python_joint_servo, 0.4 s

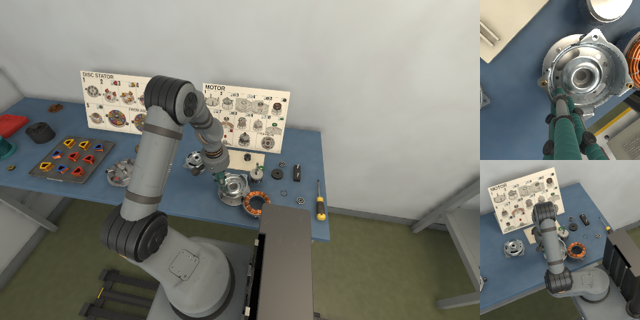R joints 20 81 43 112 -16 27 -11, 125 -404 58, -6 -2 -100, -100 -2 6, 10. Torso joints 855. Base. Camera -47 93 815, 12 -64 -76, -98 -18 0
arm.servo_j([0.343, 1.410, 0.749, 1.954, -0.271, 0.479, -0.184])
arm.gripper.move(0.010)
torso.move(0.855)
base.move(0.000, 0.000, 0.000)

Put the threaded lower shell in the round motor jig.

arm.servo_j([0.382, 1.411, 0.752, 1.967, -0.166, 0.470, -0.316])
arm.gripper.move(0.000)
